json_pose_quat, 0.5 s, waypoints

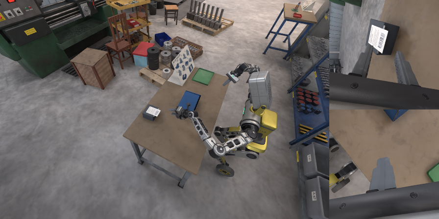R 335 -208 212, 41 32 -85, 87 -41 26, 0. L 643 277 159, 85 -12 -51, -52 -6 -85, 40. Base. Camera 390 917 1081, 27 -54 -79, -88 -47 2
{"right": {"position": [0.335, -0.208, 0.212], "rotation": [0.021, -0.796, -0.541, -0.270], "gripper": 0.000}, "left": {"position": [0.643, 0.277, 0.159], "rotation": [0.298, -0.612, 0.617, -0.395], "gripper": 0.040}, "base": [0.000, 0.000, 0.000]}

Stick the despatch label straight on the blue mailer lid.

{"right": {"position": [0.334, -0.207, 0.211]}, "left": {"position": [0.714, 0.289, 0.108], "rotation": [0.383, -0.617, 0.583, -0.363]}}
